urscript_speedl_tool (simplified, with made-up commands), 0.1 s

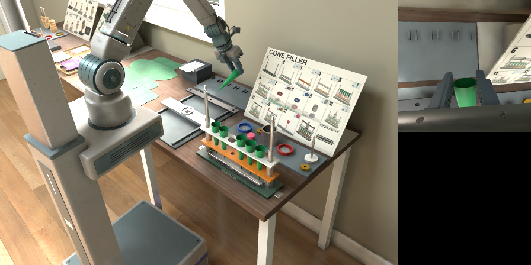R 117 657 1363, 39 91 12, 69 -21 -70, 33. Base. Camera 832, -4 58 81, 100 7 0

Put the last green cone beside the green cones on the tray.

speedl(in_tool([-0.043, 0.046, -0.224, 0.18, 0.48, -0.22]), a=5)
rq_move(188)
set_base([0.000, 0.000, 0.00])
